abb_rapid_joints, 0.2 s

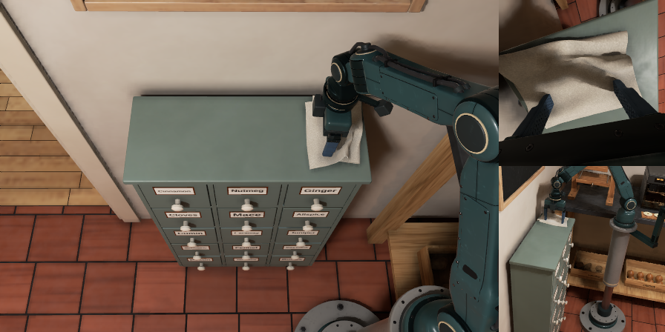R joints 22 28 106 -1 46 118, 414 -163 954, 0 1 -100, -65 76 0, 92. Camera 206 302 1792, 29 -31 -91, -71 -70 1
MoveAbsJ [21.8,28.3,105.6,-0.7,46.0,117.8], vmax, fine, tool0;
g_MoveTo 91.7;

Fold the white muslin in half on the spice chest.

MoveAbsJ [20.4,27.9,107.1,0.0,45.2,110.8], vmax, fine, tool0;
g_MoveTo 91.9;
